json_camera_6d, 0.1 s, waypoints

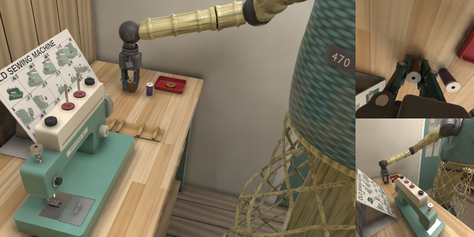R -199 -140 1315, -8 81 58, 97 19 -13, 27. Base. Camera 694, 9 -81 -58
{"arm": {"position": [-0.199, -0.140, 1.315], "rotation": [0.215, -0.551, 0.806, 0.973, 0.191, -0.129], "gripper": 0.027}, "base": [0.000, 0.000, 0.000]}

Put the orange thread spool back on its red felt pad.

{"arm": {"position": [-0.198, -0.154, 1.305], "rotation": [0.217, -0.550, 0.807, 0.973, 0.192, -0.130], "gripper": 0.021}, "base": [0.000, 0.000, -0.001]}
